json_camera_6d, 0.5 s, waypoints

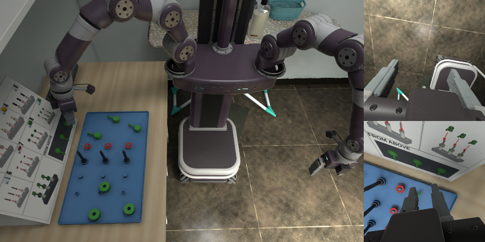R -418 -10 890, -19 65 73, -52 -70 49, 27. L 552 192 921, 0 59 81, -100 -1 0, 94. Base. Camera 1633, 1 -59 -81
{"right": {"position": [-0.418, -0.010, 0.890], "rotation": [-0.833, 0.291, -0.470, -0.521, -0.699, 0.490], "gripper": 0.027}, "left": {"position": [0.552, 0.192, 0.921], "rotation": [-0.007, 0.811, -0.585, -1.000, -0.008, 0.001], "gripper": 0.094}, "base": [0.000, 0.000, 0.000]}

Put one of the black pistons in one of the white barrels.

{"right": {"position": [-0.369, 0.097, 0.827], "rotation": [-0.844, 0.301, -0.443, -0.512, -0.698, 0.501], "gripper": 0.027}, "left": {"position": [0.552, 0.192, 0.921], "rotation": [-0.007, 0.811, -0.585, -1.000, -0.008, 0.001], "gripper": 0.094}, "base": [0.000, 0.000, 0.000]}
